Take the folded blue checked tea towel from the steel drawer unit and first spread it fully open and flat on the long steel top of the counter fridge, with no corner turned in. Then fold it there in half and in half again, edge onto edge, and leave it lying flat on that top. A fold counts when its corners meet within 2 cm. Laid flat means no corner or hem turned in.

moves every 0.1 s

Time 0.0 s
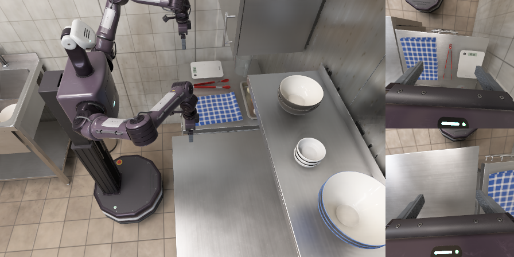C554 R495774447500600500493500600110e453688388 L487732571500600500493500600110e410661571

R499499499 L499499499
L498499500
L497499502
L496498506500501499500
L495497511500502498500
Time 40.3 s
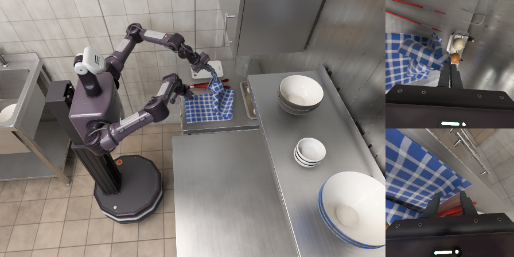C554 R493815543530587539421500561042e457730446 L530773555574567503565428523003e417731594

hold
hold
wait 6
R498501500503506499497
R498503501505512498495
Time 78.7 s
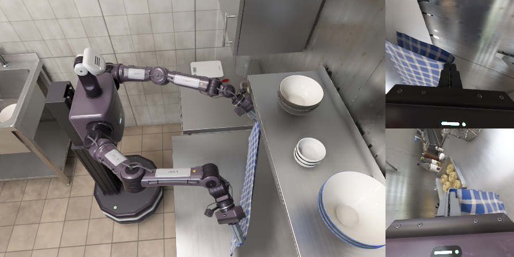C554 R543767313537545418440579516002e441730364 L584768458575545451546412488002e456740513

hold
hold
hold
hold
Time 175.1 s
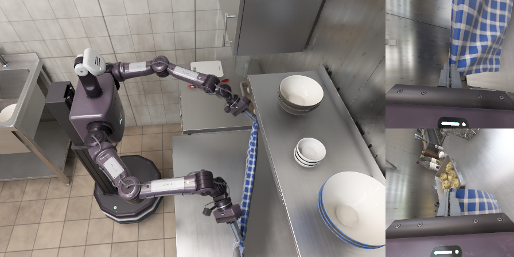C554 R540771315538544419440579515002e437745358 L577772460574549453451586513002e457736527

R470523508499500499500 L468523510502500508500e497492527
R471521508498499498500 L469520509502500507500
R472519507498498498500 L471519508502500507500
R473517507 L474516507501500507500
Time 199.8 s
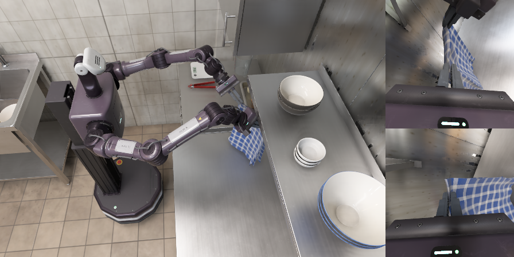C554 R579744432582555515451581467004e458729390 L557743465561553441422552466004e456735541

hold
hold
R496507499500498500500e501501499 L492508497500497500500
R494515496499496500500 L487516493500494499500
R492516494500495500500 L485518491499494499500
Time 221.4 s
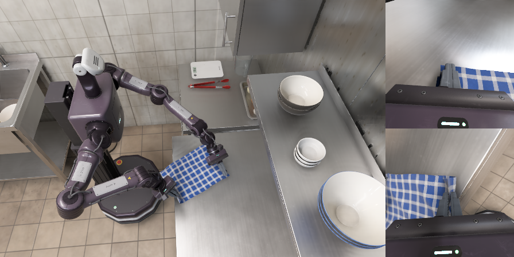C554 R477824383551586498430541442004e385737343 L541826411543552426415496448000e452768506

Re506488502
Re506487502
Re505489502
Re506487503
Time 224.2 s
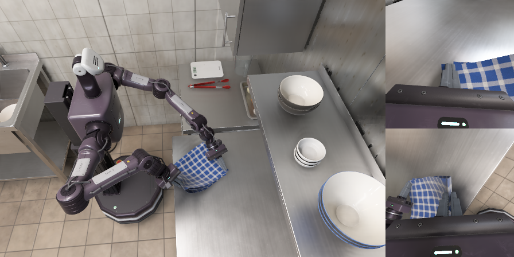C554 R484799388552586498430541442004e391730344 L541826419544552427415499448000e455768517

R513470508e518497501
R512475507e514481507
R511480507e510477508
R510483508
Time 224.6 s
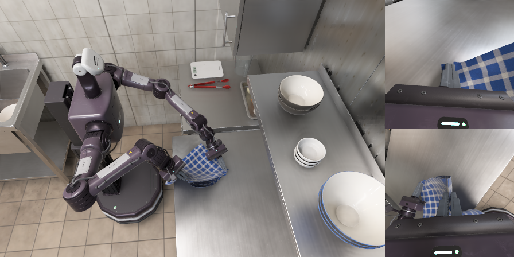C554 R489788390551586498429540442004e397724346 L541826419544552427415499448000e455768517

R510485507
R510486506
R510486506
R509486507
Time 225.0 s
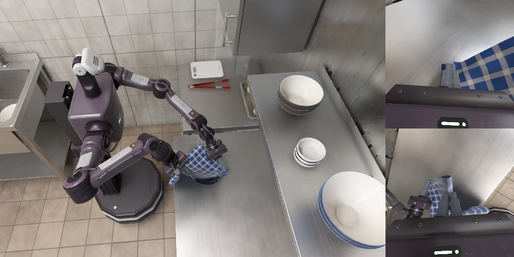C554 R494781393551586498430541442004e400716350 L541826419544552427415499448000e455768517

R509486507
R507488505
R503494502
hold
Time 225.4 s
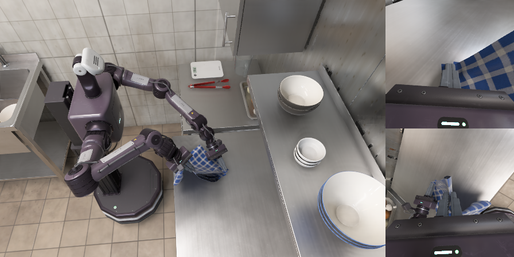C554 R497777395551586498430541442004e402711353 L541826419544552427415499448000e455768517

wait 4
R500500500
hold
hold
hold
L498509503
L498508503
hold
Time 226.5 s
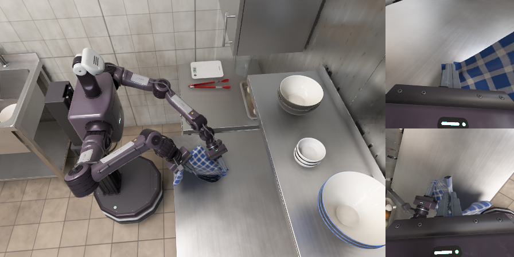C554 R497777395551586498430541442004e402711353 L541826419544552427415499448000e455768517

R499499501
R497496500
R495494498
R494493498
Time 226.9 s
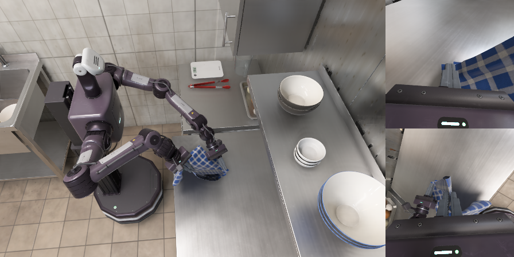C554 R496776394551586498430541442004e401712352 L541826419544553427415499448000e455768517

R494493498
hold
hold
L499508504
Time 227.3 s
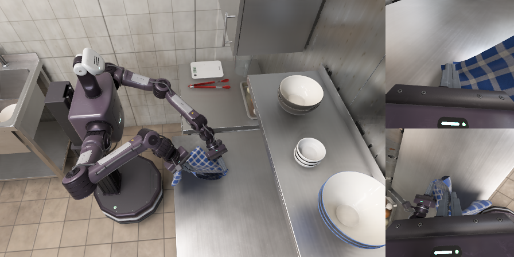C554 R495775394551586499430541442004e399713352 L541826418544552427415499448000e455768517

hold
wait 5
L499506504
L499505504
L499504503
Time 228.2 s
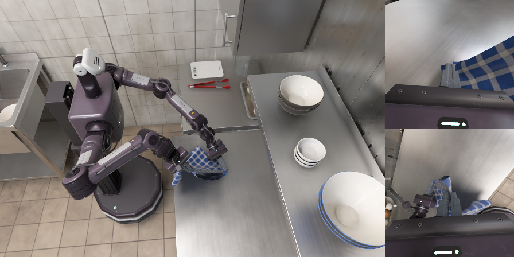C554 R495775394551586499430541442004e399713352 L541826418544553427415499448000e455767518

R498496500
R497495499 L499504503502499500500
R496494499
R496494498
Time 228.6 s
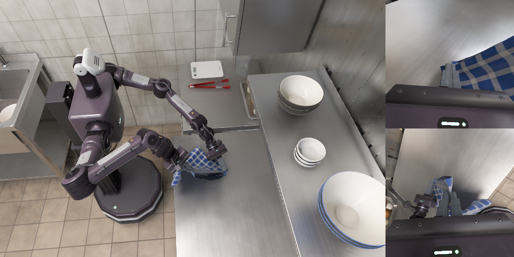C554 R495774393551586499430541442004e399713351 L541826418544553428415499448000e455767518

R496494498
hold
hold
L500505505
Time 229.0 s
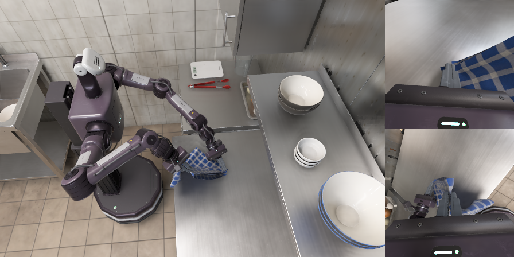C554 R494774393551586499430541442004e398713351 L541826418544553428415499448000e455767518

hold
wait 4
L501504504
hold
L500503504
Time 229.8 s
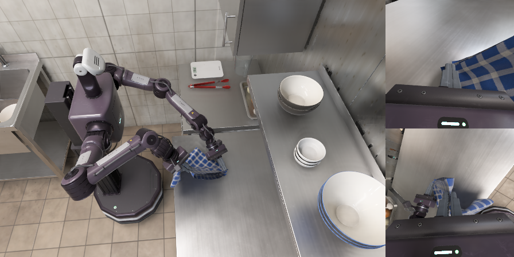C554 R494774393551586499430541442004e398713351 L541826418544553428415499448000e455767518

L500502504
hold
hold
hold
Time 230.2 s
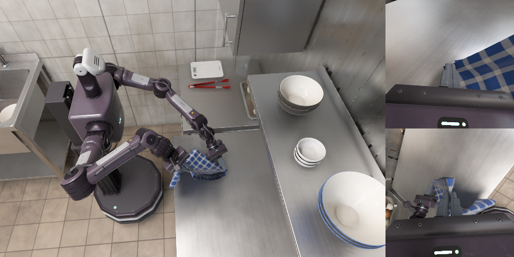C554 R494773393551586498430541442004e398713351 L541826419544554428415499447000e455767518

hold
hold
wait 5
R497497500
R496496500
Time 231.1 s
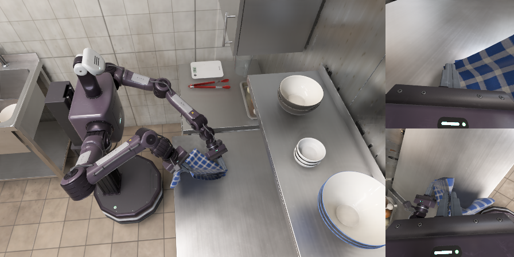C554 R494773393551586498430541442004e398713351 L541826419544554428415499447000e455767518

R496496500
R496496500
R496496499
R496496499
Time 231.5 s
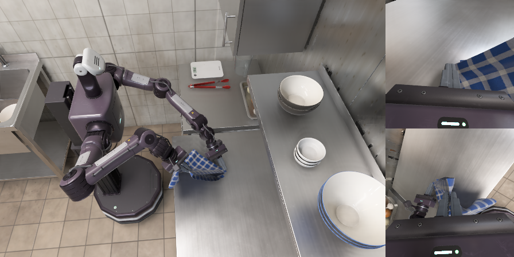C554 R493772392551586498430541442004e397714351 L541826419544554428415499447000e455767518

hold
hold
hold
hold
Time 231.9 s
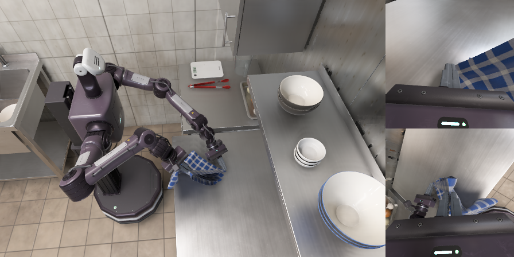C554 R493772392551586498430541442004e397714351 L541826419544554428415499447000e455767518

hold
hold
hold
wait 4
R498505501 L499501502
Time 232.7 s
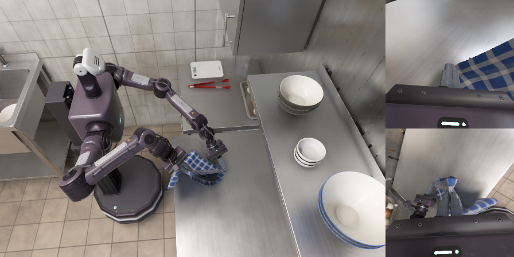C554 R493772392551586498430541442004e397714351 L541826419544554428415499447000e455767518

R499512501 L499502502
R499515501
R499516501 L498502502
R499519501 L500503505
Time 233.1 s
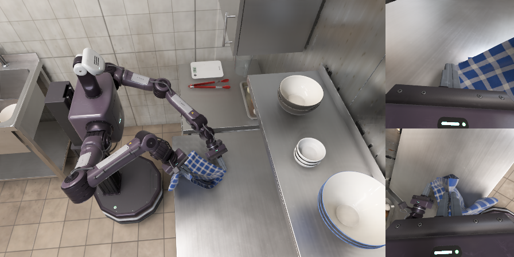C554 R493777392551586498430541442004e398716349 L541826419544554428415500447000e455767518

R499523501 L503503509
R499527501 L505503514
R499529501 L506503516
R499530501 L506503518
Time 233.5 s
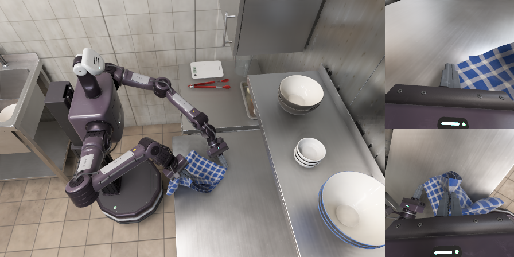C554 R493790392551586498430541442004e400721348 L544826423544554428415500447000e455767520

R499530501 L506503518
R499529501 L507503517
R499528500 L507503517
R499527500 L505503516
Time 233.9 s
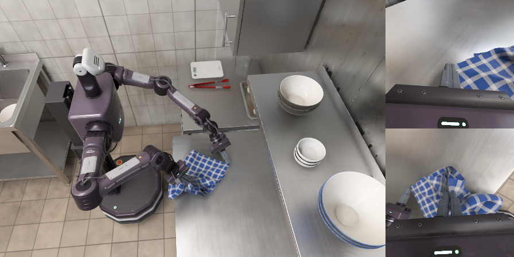C554 R493804392551586498430541442004e403726346 L547826430544554428415500447000e456767523

R498527500 L505503516
R498526501 L505503516
R499523501 L505503514
R499514500 L503502509
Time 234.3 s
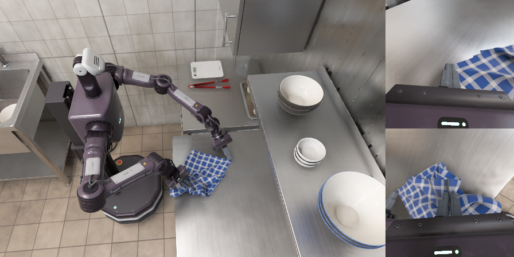C554 R493816392551586498430541442004e406729346 L550826436544554428415500447000e456766525

hold
hold
hold
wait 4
R498498501
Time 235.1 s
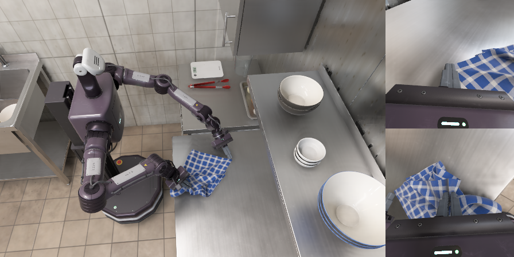C554 R493817392551586498430541442004e406730346 L550826436544554428415500447000e456766525

hold
R499499500
hold
R499499500500500500510 L498500502
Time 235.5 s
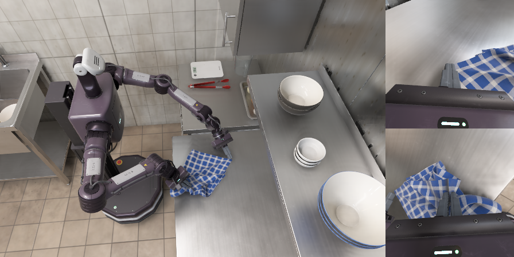C554 R493817392551586498430541442004e406730346 L550826436544554428415500447000e456766525

R499499500500500500505 L498497502
R498499501500500500514 L498493501
L498489500
R498498500499500500519 L497488500
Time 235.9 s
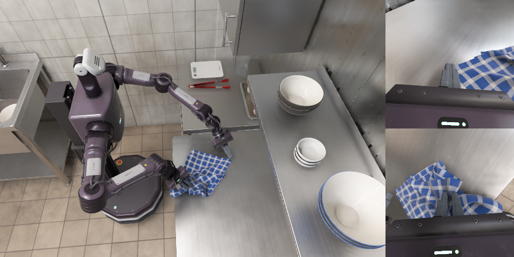C554 R493817392551586498430541442008e406730346 L550824437544554429415500447000e457765526

L497489500
R496492500500500500508 L495490494499502500500
R493480500 L490489485499505500500
R495471501 L484490478500505499500
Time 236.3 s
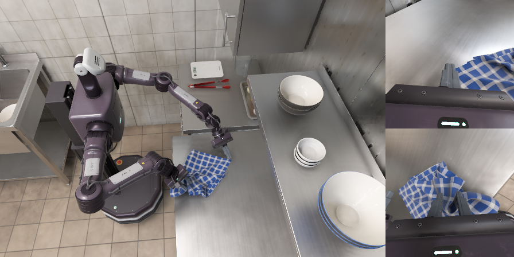C554 R492811392551586498430541442028e404730345 L548819432541554426413500451000e457763526

R501468501 L482494476500504499500
R512467501 L483500475499504500500
R524467501 L484505474
R522475502 L487505480
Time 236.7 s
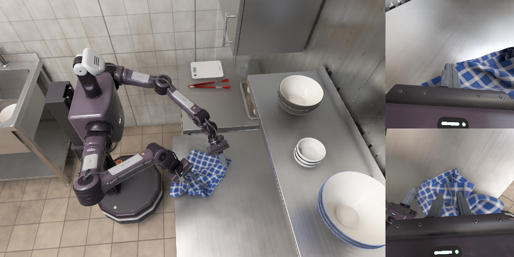C554 R499797392551586498430540442028e405720349 L541820420538553424411499455000e456763520

R510487503 L493502492
L496499499500500499500
hold
hold
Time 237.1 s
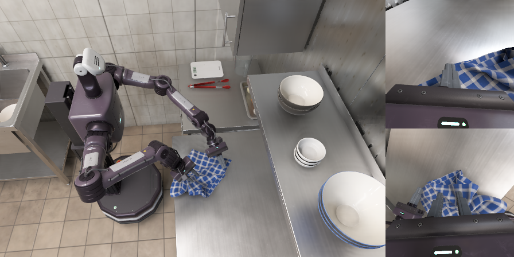C554 R500795393551586498430541442028e407717351 L540821419538553425411500455000e456764520

L499499502
hold
L499500502
hold
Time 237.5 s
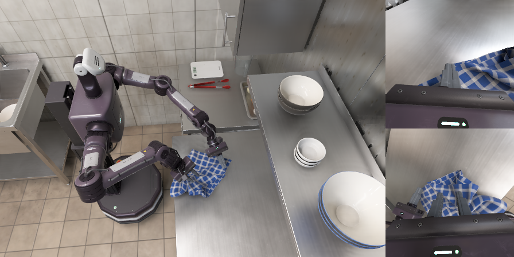C554 R500796393551586498430541442028e407718351 L540821419538553425411500455000e456764520

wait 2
R499499500
R499499499
R499499496501501500500
R500498493502503500500
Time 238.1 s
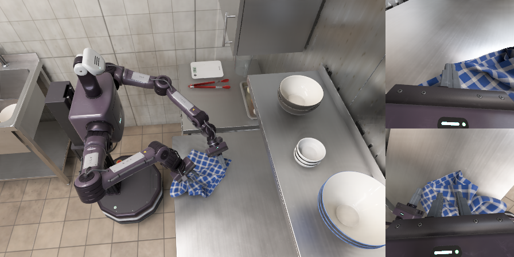C554 R500796392551586498429541442028e406718350 L540821419538553425411500455000e456764520

R501498490503503500500e496503498
R501499488504504500500e494504497
R501499486504505500500e494508495
R501500484505505500500e493510494
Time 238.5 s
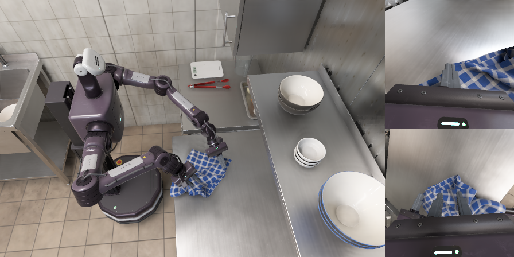C554 R501795386551586500426544449028e403722348 L540821419538553425411500455000e456764520

R501502482506505500500e492511494
R501503482507505500500e493514494
R501505484508505500500e493515494
R501507485509505500500e493518494
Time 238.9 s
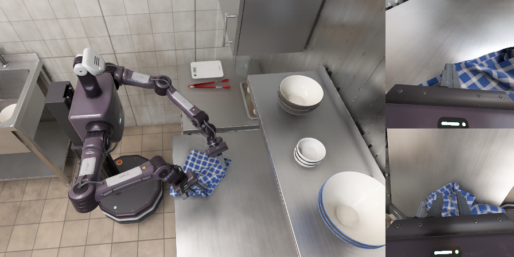C554 R503797378551586506422549460028e399728345 L540821419538553425411500455000e456764520

R501509487510504500500e495522494
R502511491511503500500e498523495
R503514495512502501500e500526495
R505516500512501501500e505531496
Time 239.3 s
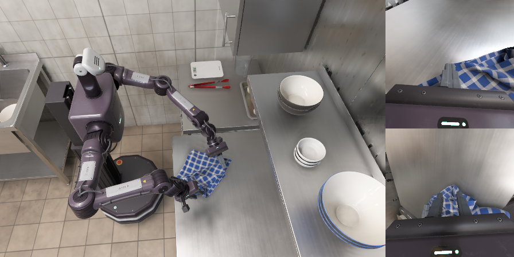C554 R505803374551584518420554473028e397737343 L540821419538553425411500455000e456764520

R507517505512500500500e508532497
R508517511511498500500
R511516517511497500500
R512517522511496501500e520530503
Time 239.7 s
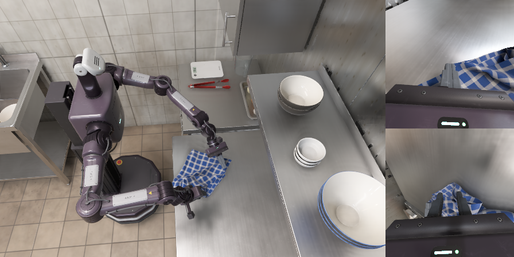C554 R509811378549580535420557482028e401749342 L540821419538553425411500455000e456764520

R514515526510494500500e524525504
R516513530509492500500e528520507
R516510533507491500500e531517509
R516508536505491499500e530514511
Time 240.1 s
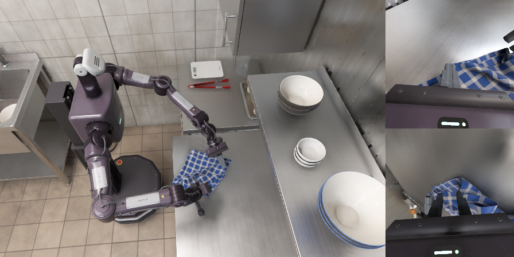C554 R517817391543574551422559481028e412758345 L540821419538553425411500455000e456764520

R516507536504491499500e531510513
R515504535503490499500e534504514
R515501533500489499500e533498516
R515498531498489499500e534494518
